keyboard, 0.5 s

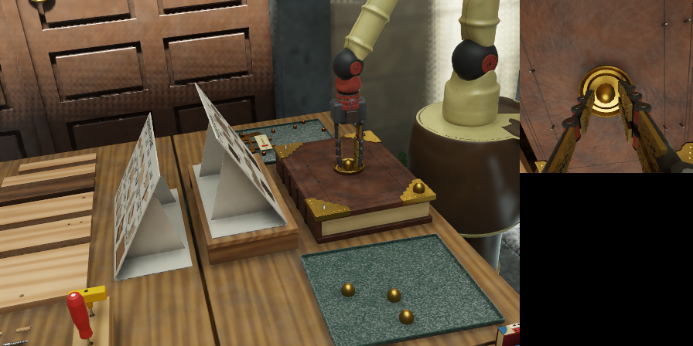R 199 743 1477, 0 100 0, 99 0 11, 36. Base. Camera 1720, -3 46 89, 100 7 0

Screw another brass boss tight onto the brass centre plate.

> f2 w1 q52
